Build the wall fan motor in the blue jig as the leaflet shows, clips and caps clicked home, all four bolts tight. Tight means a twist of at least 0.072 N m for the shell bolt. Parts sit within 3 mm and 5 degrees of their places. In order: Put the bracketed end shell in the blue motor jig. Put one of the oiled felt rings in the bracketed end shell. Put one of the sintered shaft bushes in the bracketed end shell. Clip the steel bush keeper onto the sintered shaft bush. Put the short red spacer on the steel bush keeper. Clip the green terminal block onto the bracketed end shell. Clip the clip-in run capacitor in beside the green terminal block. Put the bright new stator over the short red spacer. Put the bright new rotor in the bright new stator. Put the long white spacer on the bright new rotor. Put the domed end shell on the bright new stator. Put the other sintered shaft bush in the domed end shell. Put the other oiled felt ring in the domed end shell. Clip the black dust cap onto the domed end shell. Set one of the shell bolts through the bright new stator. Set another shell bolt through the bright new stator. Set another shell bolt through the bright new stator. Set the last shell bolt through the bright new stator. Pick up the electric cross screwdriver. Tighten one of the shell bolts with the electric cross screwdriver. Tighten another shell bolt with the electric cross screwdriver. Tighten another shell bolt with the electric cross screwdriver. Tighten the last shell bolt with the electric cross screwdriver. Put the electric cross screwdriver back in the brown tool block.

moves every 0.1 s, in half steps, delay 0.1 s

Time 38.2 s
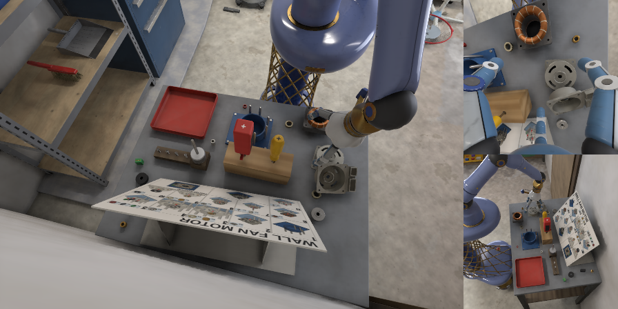C564 R558643332494595532557530423130t500427646i563536647m437536647e553527369

R510504473508464488500
R512504472508464488500
R513504470508466488500
R513504470508466488500
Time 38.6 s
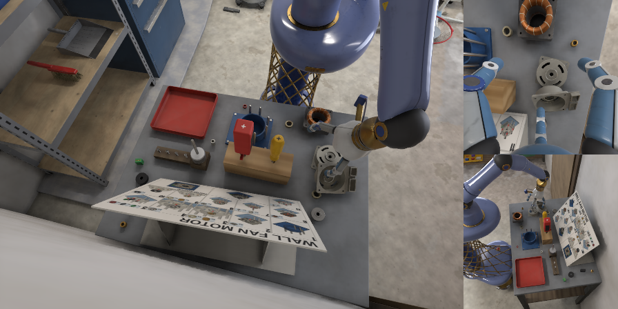C564 R561644325493593536579527445130t500427646i563536647m437536647e552535363

R513506470506464487500
R513506466507464486500
R513508466509466487500
R514510464509466487500
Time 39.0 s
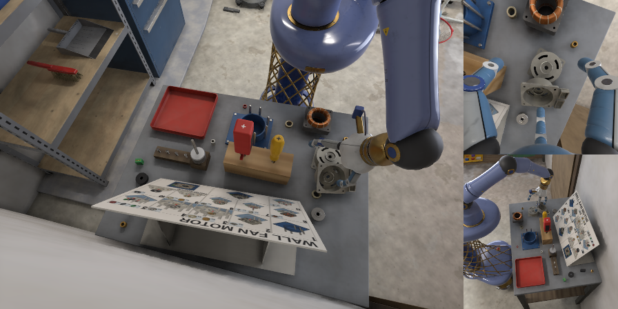C564 R563645319492592539591522466130t500427646i563536647m437536647e552541360

R515514462507466486500
R516518458507468486500
R515526459506472487500
R512532472503482492500
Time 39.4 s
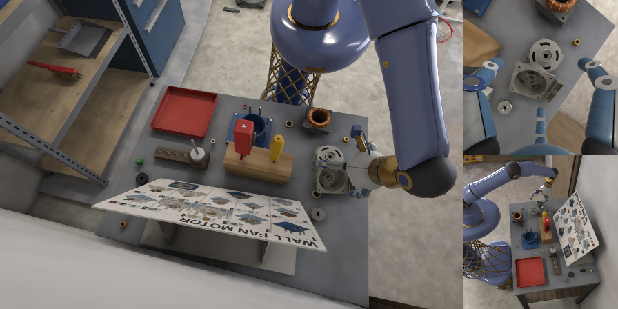C564 R566648311492590543599513490130t500427646i563536647m437536647e554553354

R507532486
R502520494
hold
R501500498
